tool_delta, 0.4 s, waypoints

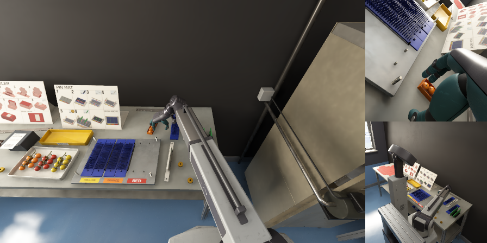R -139 721 644, -1 100 6, -100 -2 3, 58, tips 15 11 122, 23 84 123, 6 84 123, -8 31 78, -18 32 70. Base. Head 1 46. Camera 832, 0 72 70, 100 0 0

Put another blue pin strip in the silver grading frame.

R394397506501507500501t500500500i500500500m500500500r500500500l501500500 B500500500 E500500
